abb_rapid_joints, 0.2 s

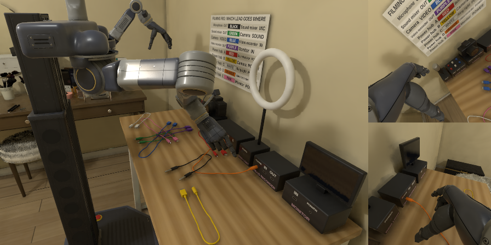R joints 36 94 -120 108 -133 91 -2, 498 -247 123, 50 4 -87, 8 -100 0, 71, tips 15 -11 123, 16 106 124, 6 43 74, -10 40 66, -21 39 60. L joints 86 90 -41 99 90 -102 12, 390 414 414, 0 0 -100, -100 0 0, 96, tips 15 12 123, 21 -106 124, 4 -106 125, -13 -107 122, -28 -104 102. Torso joints 575. Base. Camera 131 -900 567, 27 87 -43, 96 -29 0
T_ROB_R: MoveAbsJ [35.7,93.6,-120.4,107.6,-132.6,90.5,-1.6], vmax, fine, tool0;
T_ROB_R: g_MoveTo 70.9;
T_ROB_R: Set_thumb [15.1,-11.4,123.2];
T_ROB_R: Set_index [15.6,105.8,123.7];
T_ROB_R: Set_middle [6.2,43.2,74.0];
T_ROB_R: Set_ring [-10.1,39.9,66.2];
T_ROB_R: Set_little [-21.4,38.9,59.6];
T_ROB_L: MoveAbsJ [86.1,90.2,-40.9,99.4,89.8,-102.4,12.4], vmax, fine, tool0;
T_ROB_L: g_MoveTo 96.0;
T_ROB_L: Set_thumb [15.0,12.0,123.1];
T_ROB_L: Set_index [21.1,-105.6,124.2];
T_ROB_L: Set_middle [4.0,-106.2,125.3];
T_ROB_L: Set_ring [-12.6,-106.9,121.5];
T_ROB_L: Set_little [-28.2,-104.4,102.2];
Set_torso [574.9];
Set_base [0.0,0.0,0.0];

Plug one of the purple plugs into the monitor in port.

T_ROB_R: MoveAbsJ [32.4,92.6,-119.5,106.9,-131.5,92.8,-0.2], vmax, fine, tool0;
T_ROB_R: g_MoveTo 59.7;
T_ROB_R: Set_thumb [15.1,0.6,124.2];
T_ROB_R: Set_index [15.1,98.3,124.7];
T_ROB_R: Set_middle [6.1,43.2,74.1];
T_ROB_R: Set_ring [-10.2,39.8,66.2];
T_ROB_R: Set_little [-20.9,38.8,58.8];
T_ROB_L: MoveAbsJ [86.1,90.1,-40.9,99.3,89.8,-102.3,12.3], vmax, fine, tool0;
Set_base [0.1,0.0,0.0];
